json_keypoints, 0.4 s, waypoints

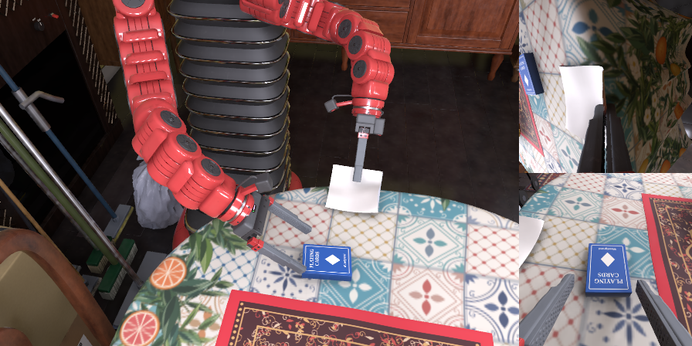R 565 304 44, -1 78 -63, 100 1 0, 80. L 332 399 15, 64 -3 -77, -77 3 -64, 2. Camera 1046 355 717, -69 -18 -70, -20 98 -5
{"right": {"points": [566.7, 210.9, 119.2, 515.6, 303.5, 43.6, 615.3, 304.6, 43.4]}, "left": {"points": [255.0, 402.1, 107.3, 323.7, 399.4, 8.4, 340.4, 398.7, 22.4]}}

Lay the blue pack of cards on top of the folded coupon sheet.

{"right": {"points": [567.4, 236.8, 91.9, 516.2, 329.3, 16.3, 616.0, 330.6, 16.1]}, "left": {"points": [255.0, 402.2, 107.2, 324.5, 399.5, 8.9, 339.8, 398.9, 21.7]}}
